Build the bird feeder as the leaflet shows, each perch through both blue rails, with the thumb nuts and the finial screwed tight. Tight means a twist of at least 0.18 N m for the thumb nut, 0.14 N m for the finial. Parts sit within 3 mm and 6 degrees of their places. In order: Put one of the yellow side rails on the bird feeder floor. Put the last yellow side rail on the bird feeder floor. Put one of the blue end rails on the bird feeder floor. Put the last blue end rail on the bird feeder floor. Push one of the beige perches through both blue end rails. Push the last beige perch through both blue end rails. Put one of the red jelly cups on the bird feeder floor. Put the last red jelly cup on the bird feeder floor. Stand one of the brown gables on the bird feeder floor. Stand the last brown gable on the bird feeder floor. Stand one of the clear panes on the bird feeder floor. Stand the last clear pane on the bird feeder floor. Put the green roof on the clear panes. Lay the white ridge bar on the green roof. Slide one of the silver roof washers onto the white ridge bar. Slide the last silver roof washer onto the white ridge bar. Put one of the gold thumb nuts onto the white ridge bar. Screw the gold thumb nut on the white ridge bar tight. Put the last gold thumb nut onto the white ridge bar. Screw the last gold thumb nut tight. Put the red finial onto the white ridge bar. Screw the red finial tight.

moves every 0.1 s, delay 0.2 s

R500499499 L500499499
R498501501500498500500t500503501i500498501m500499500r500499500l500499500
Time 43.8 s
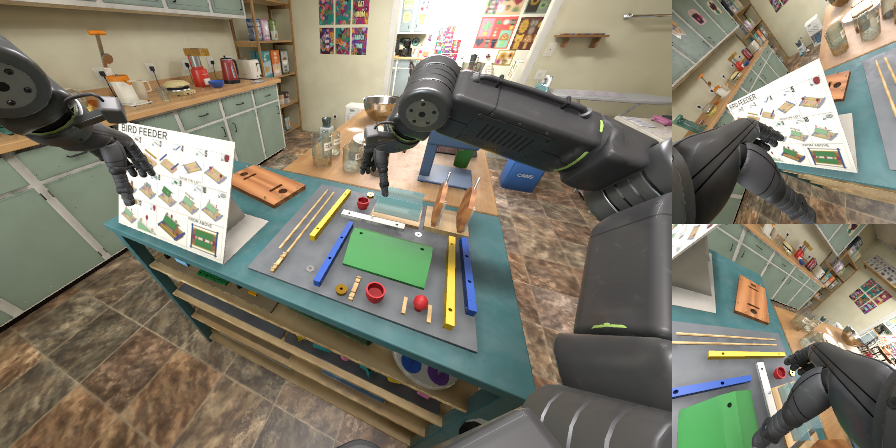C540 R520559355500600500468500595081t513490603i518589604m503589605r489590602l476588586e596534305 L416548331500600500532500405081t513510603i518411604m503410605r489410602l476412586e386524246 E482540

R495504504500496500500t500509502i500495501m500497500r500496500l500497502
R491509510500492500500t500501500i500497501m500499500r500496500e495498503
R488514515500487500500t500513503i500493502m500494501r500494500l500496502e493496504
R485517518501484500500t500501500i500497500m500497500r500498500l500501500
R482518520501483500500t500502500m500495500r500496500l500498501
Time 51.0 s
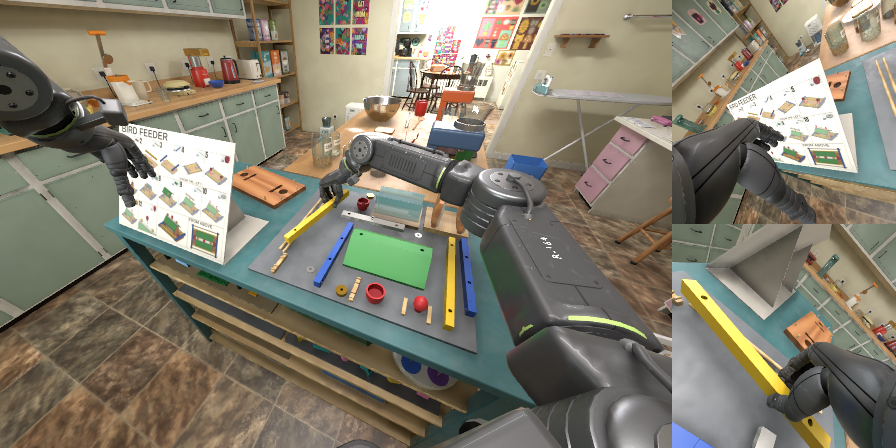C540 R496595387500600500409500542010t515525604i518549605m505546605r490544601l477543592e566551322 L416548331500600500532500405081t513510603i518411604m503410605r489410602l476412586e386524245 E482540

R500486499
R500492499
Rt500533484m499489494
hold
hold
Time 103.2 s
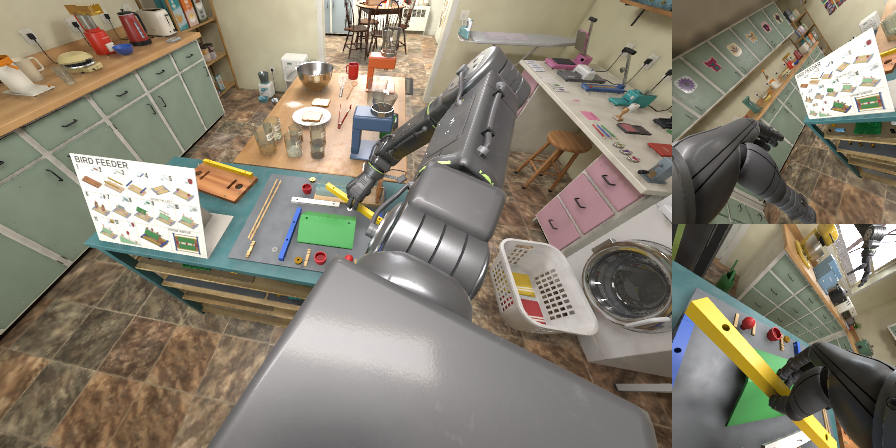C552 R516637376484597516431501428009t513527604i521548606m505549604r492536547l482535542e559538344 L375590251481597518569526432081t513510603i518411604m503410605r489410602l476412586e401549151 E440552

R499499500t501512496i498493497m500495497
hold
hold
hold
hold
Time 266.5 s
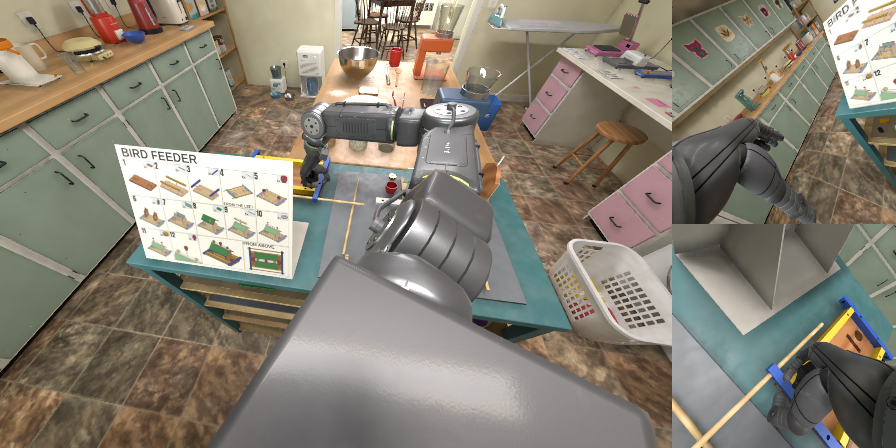C552 R488619380547588502412547497009t515524590i515555592m505537562r491534556l482533550e552557348 L375591251481597518569526432081t513510603i518411604m503410605r489410602l476412586e401549151 E440552

R497497497501478500500
R497497497500478500500
R497498497500478500500e494503502
R496498497500478500500
R496498498500479500500e493500503
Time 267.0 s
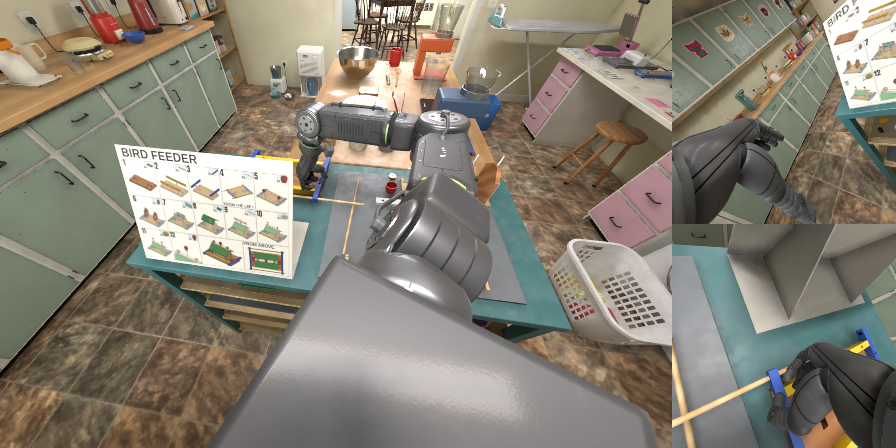C552 R486618380544588518418547467009t515524590i515555592m505537562r491534556l482533550e550561348 L375591252481597518569526432081t513510603i518411604m503410605r489410602l476412586e401549151 E440552

R496498498500479500500e493498503
R497498498500478500500
R498498498500478500500e494494503
R498498499500478500500e494492503
R498498499500478500500
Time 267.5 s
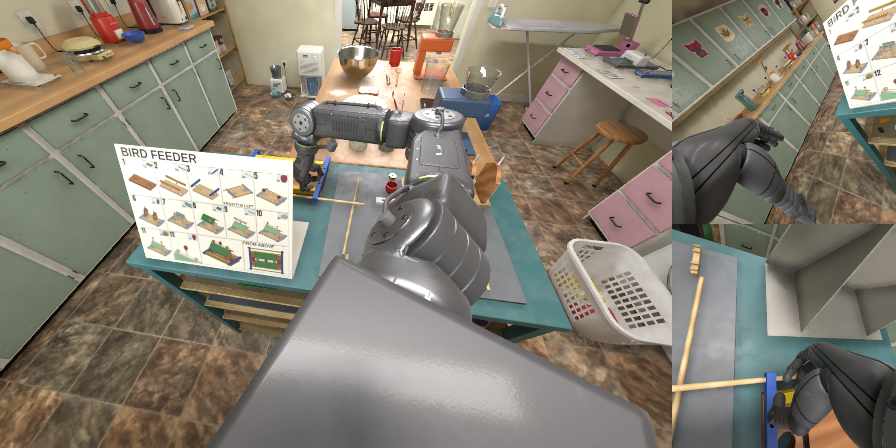C552 R484618380535588531434547442009t515524590i515555592m505537562r491534556l482533550e548560349 L375590251481597518569526432081t513510603i518411604m503410605r489410602l476412586e401549151 E440552

R498498499500478500500e494492503
R498499499500480500500
R498498499500485500500e494493503
R499498499500490500500
hold
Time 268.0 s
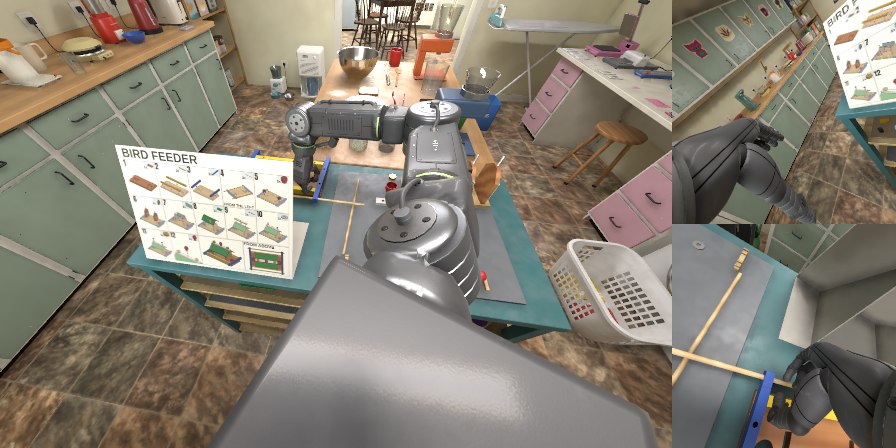C552 R482618380523588541456547423009t515524590i515555592m505537562r491534556l482533550e545557350 L375591251481597518569526432081t513510603i518411604m503410605r489410602l476412586e401549151 E440552

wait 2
R500500499
L501498499
Re498496501 L501495499e500496501
Re497493501 L501491499e500492501
Re497490501 L500487499e499487500
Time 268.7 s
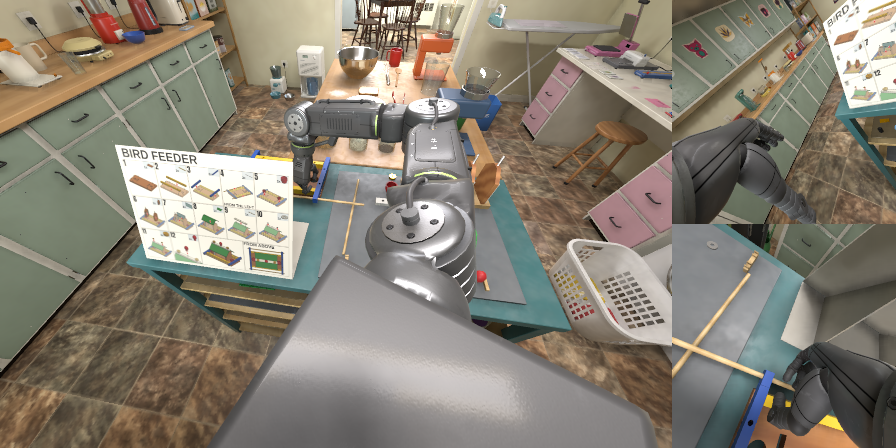C552 R481618380521588542461547421009t515524590i515555592m505537562r491534556l482533550e545556350 L375591251481597518569526432081t513510603i518411604m503410605r489410602l476412586e401549151 E440552

R501500498e496488501 L500484499e500485501
Re496487501 L500481499e499482500
Re495487501 L501479499e500481501
Re495487501 L501477499e500480500
Re495487501 L501477499e499480500
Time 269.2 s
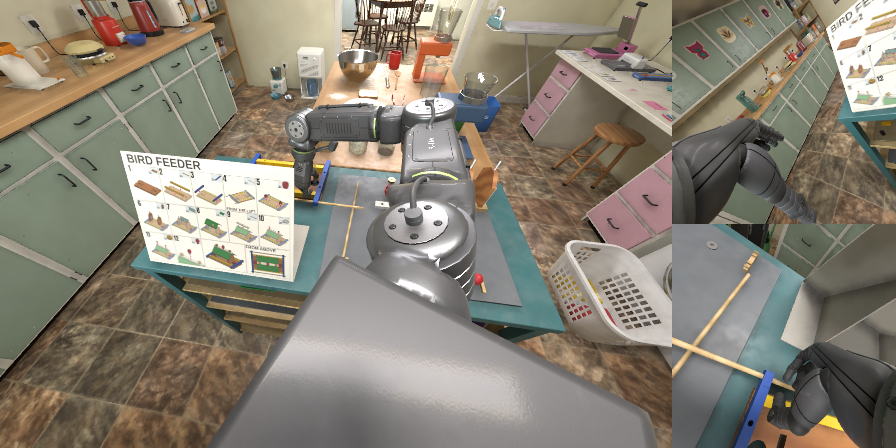C552 R482622380521588542461547421009t515524590i515555592m505537562r491534556l482533550e544556351 L375590252481597518569526432081t513510603i518411604m503410605r489410602l476412586e401549151 E440552

Re495487501 L501477498e499480500
Re494487500 L501478498e500480500
Re493485501 L500477498e500478501
Re493485501 L500477499e499477501
Re493486501 L500478499e499478501
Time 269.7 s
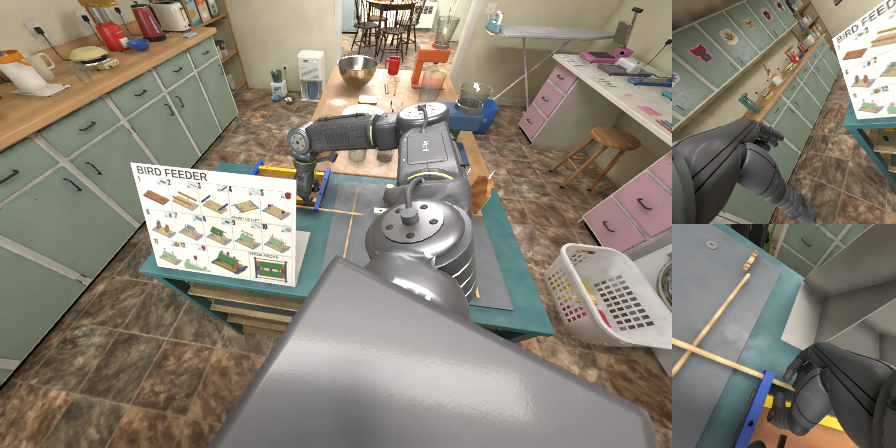C552 R482631380521588542461547421009t515524590i515555592m505537562r491534556l482533550e542559351 L375589251481597518569526432081t513510603i518411604m503410605r489410602l476412586e401548151 E440552

Re493487500 L501479499e499480501
Re492486500 L501480499e499479501
Re492485500 L501482499e499479501
R501498499e493488500 L501485499e499482501
L501489498
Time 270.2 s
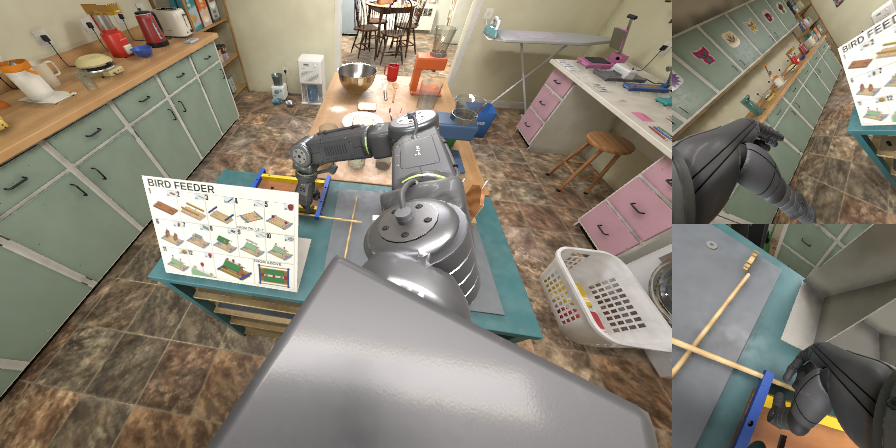C552 R481641380521588542461547421009t515524590i515555592m505537562r491534556l482533550e540563351 L375589251481597518569526432081t513510603i518411604m503410605r489410602l476412586e401549151 E440552

Re497495500 L501492498e500492501
hold
hold
L500499499
hold
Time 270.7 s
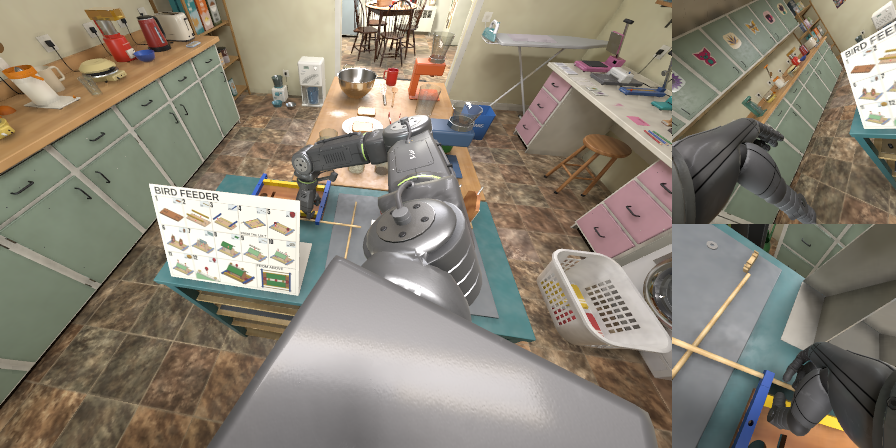C552 R482647380521588542461547421009t515524590i515555592m505537562r491534556l482533550e538565351 L375591251481597518569526432081t513510603i518411604m503410605r489410602l476412586e401549151 E440552

hold
hold
hold
R503499498 B501500501
R507499498 B503500504
R512499497500501500500 B505500506
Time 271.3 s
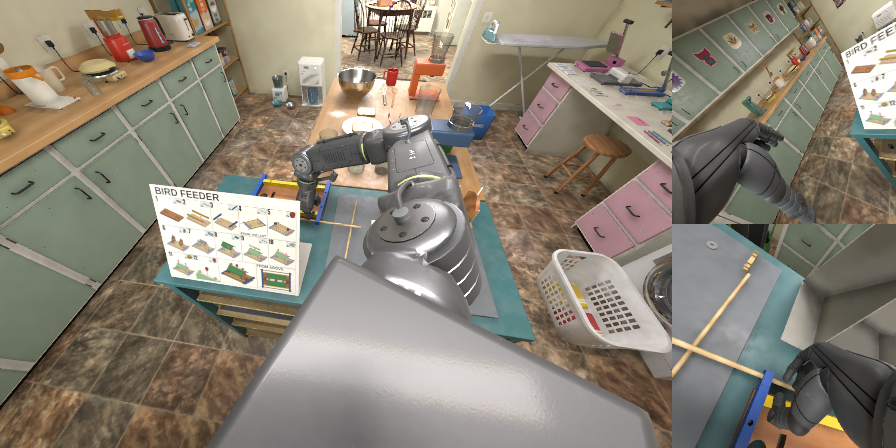C552 R482647380521588542461547421009t515524590i515555592m505537562r491534556l482533550e538565351 L375591251481597518569526432081t513510603i518411604m503410605r489410602l476412586e401549151 E440552

R517499497500502500500 L500500499 B506499509
R521499496500503500500 B508499511
R527499496500503500500 B510499513
R531500494500504500500 B511499515
R534499493500504500500 B512499517
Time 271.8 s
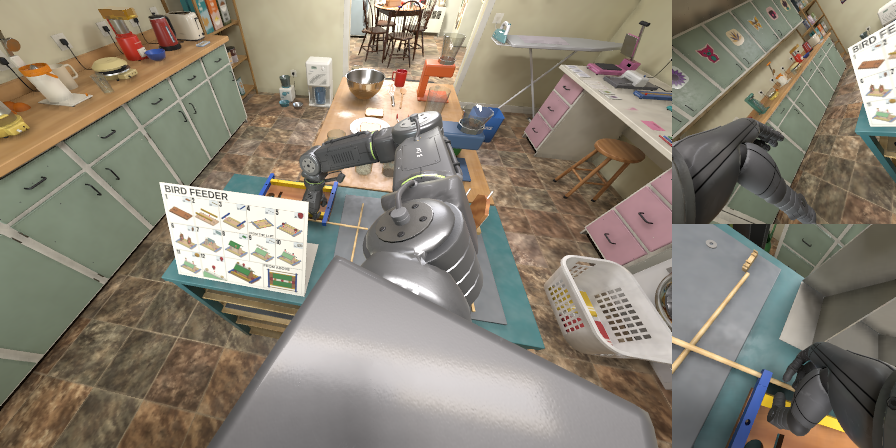C552 R488647379522588542459547422009t515524590i515555592m505537562r491534556l482533550e543563350 L375591252481597518568526432081t513510603i518411604m503410605r489410602l476412586e401549152 E440552

R537499492500505500500 B514499519
R539499491500505500500 B515499520
R541499490500505500500 B515499521
R543499489500505500500 B516499522
R545499488499505500500 B516499522
